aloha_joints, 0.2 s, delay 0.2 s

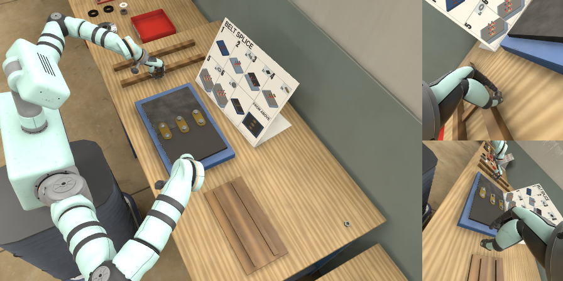R joints 97 106 -73 122 146 -66 -15, 432 -266 1000, 0 0 -100, 41 91 0, 17, tips 13 19 105, 13 60 106, 5 36 62. L joints 67 87 -56 120 79 -68 74, 535 289 874, 0 0 -100, -100 9 0, 6, tips 13 -26 104, 13 -51 105, 5 -37 55. Torso joints 161. Base. Camera 290 -717 1887, 25 50 -83, 90 -44 0
[1.170, 1.513, -0.986, 2.091, 1.371, -1.191, 1.289, 0.07, 0.013, -0.026, 0.104, 0.013, -0.051, 0.105, 0.005, -0.037, 0.055, 1.688, 1.850, -1.265, 2.131, 2.549, -1.155, -0.255, 0.21, 0.013, 0.019, 0.105, 0.013, 0.060, 0.106, 0.005, 0.036, 0.062, 0.161, 0.000, 0.000, 0.000]

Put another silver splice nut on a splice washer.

[1.206, 1.535, -0.967, 2.093, 1.444, -1.205, 1.245, 0.00, 0.013, -0.033, 0.102, 0.014, -0.046, 0.103, 0.005, -0.037, 0.054, 1.688, 1.850, -1.265, 2.132, 2.549, -1.155, -0.255, 0.21, 0.013, 0.019, 0.105, 0.013, 0.060, 0.105, 0.005, 0.037, 0.062, 0.161, 0.000, 0.000, 0.000]
